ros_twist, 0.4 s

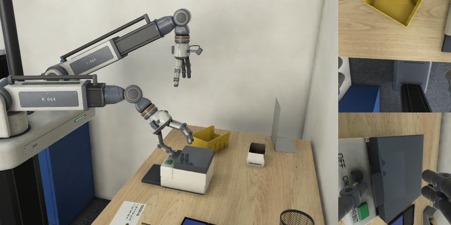R 649 -11 133, 71 0 -70, 70 0 71, 69, tips 0 -44 145, 12 43 147, -12 43 147. L 572 249 307, 0 0 -100, 0 -100 0, 126, tips 0 75 145, 12 -74 147, -12 -74 147. Camera 937 -991 632, -30 89 -34, 95 32 0

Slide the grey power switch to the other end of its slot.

right_twist: {linear: {x: -0.001, y: 0.020, z: 0.001}, angular: {x: 0.00, y: 0.00, z: 0.00}}
right_gripper: {position: 0.069}
right_thumb: {thumb_x: 0.000, thumb_y: 0.000, thumb_z: 0.000}
right_index: {index_x: 0.000, index_y: 0.000, index_z: 0.000}
right_middle: {middle_x: 0.000, middle_y: 0.000, middle_z: 0.000}
left_twist: {linear: {x: 0.000, y: 0.000, z: 0.000}, angular: {x: 0.00, y: 0.00, z: 0.00}}
left_gripper: {position: 0.126}
left_thumb: {thumb_x: 0.000, thumb_y: 0.000, thumb_z: 0.000}
left_index: {index_x: 0.000, index_y: 0.000, index_z: 0.000}
left_middle: {middle_x: 0.000, middle_y: 0.000, middle_z: 0.000}
